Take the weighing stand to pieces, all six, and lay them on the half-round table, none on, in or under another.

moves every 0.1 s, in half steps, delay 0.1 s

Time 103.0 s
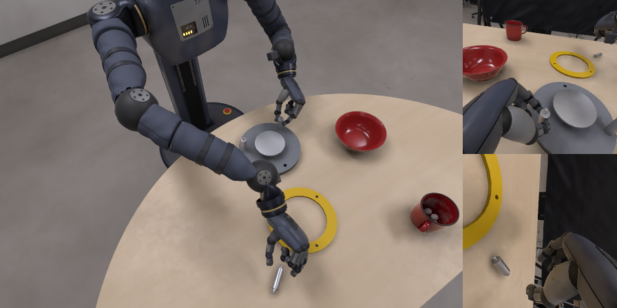C557 R520678287470569434591500459027t515518624i515576626m507544574r490541566l478540559e443617358 L531686402456573448424500565003t515466624i515439625m507456570r490460562l479461556e540688516

L499486502
L500478500m500500497r500500497l500500498
L500470500
L500464500m500500497r500499498l500499498
L500462500
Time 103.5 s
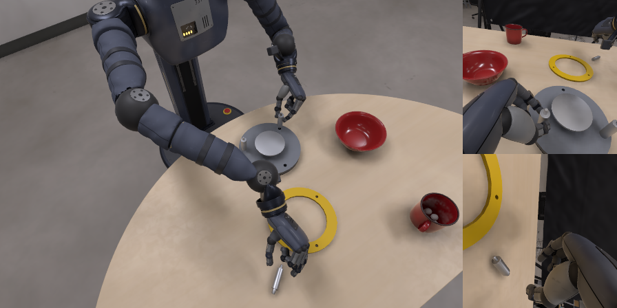C557 R520678287470569434591500459027t515518624i515576626m507544574r490540566l479539560e443617358 L531681402456573448424500565004t515466624i515439625m507456566r491460558l479460553e542688513

L500476500m500499498r499499499l500499498
L500492500
Lm500499499r499499499l500499499
hold
R499500502 L500500500501500498500
R496498512505502494500 L504498495502504494500r500499499
R492496524511506488500 L506498489502510487500
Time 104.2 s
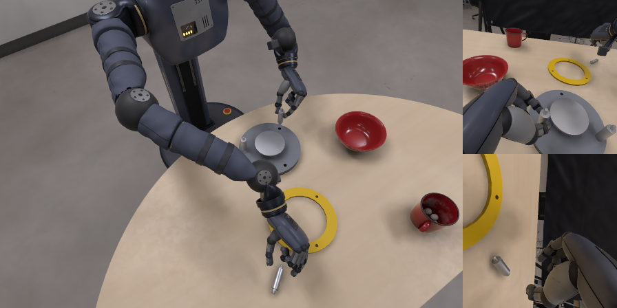C557 R520678287470569434591500459027t515518624i515576626m507544574r490540566l479539560e443617358 L531677402456573448424500565004t515466624i515439625m507455563r490458556l478458551e544687510

R488494539519508484500 L509498482502516477500
R484494551523510480500 L512498477503518472500
R481492561525510476500 L516498472504520471500
R481492566528512476500 L516500469504522468500
R478490569528512476500 L517500468504522468500
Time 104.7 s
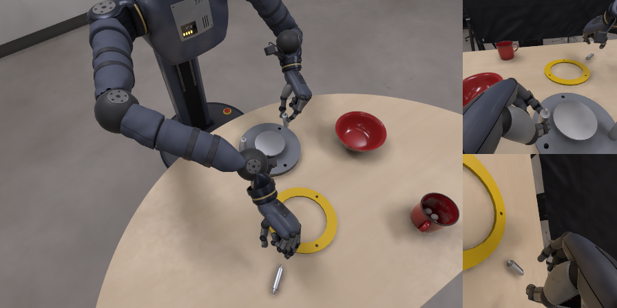C557 R517678299478583448587493452027t515518624i515576626m507544574r490540566l479539560e432613355 L535677397465583456435513575004t515466624i515439625m507455563r490457556l478458551e551683504

R479490572528512476500 L518502466504522468500
R476490575528512476500 L520504467504520468500
R476490575528512476500 L521506466504520468500
R475490576528512476500 L519506464504522468500
R475490579528512476500 L519508464503522470500
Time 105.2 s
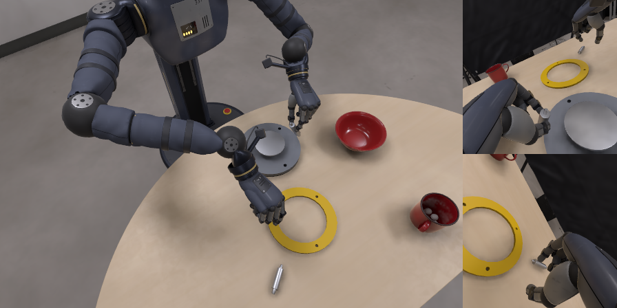C557 R512675319494596472579487440027t515518624i515576626m507544574r490540566l479539560e416613353 L540678388484592465457526587004t515466624i515439625m507455563r490457556l478458551e559677496

R475492579528510476500 L519510464503522470500
R475492579528510476500 L521510463504522468500
R475494579528512476500 L521510463504520468500
R475496579528512476500 L519512464504520468500
R477496578528510476500 L518514466503522470500
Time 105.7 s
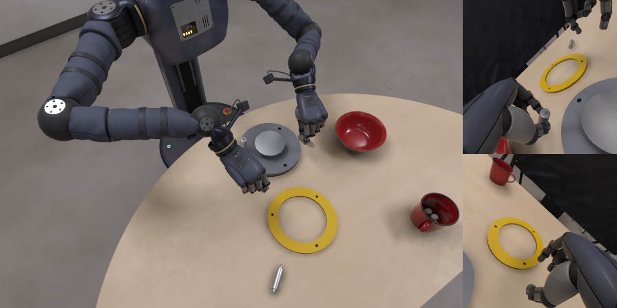C557 R506673341516599496569486429027t515518624i515576626m507544574r490540566l479539560e402616353 L547681378505595470484531594004t515466624i515439625m507455563r490457556l478458551e564671488

R478496576528510476500 L518514466503522470500
R476500575527512478500 L518516469504522468500
R476502572527512478500e456520512 L517516470504520468500
R477502570526510475500e461522515 L516516472503520470500
R479504567526510475500e462528517 L512518474503522470500
